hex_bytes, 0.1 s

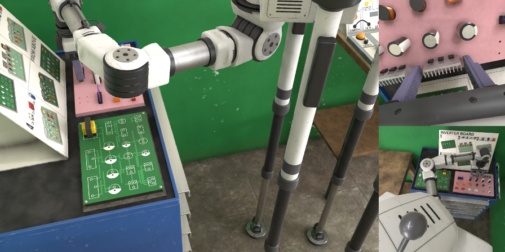R -343 728 1005, 0 100 0, 23 0 -97, 71. Base. Camera 1732, -1 70 72, 100 2 0

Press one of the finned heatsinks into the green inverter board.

80180381080080080059F800800800
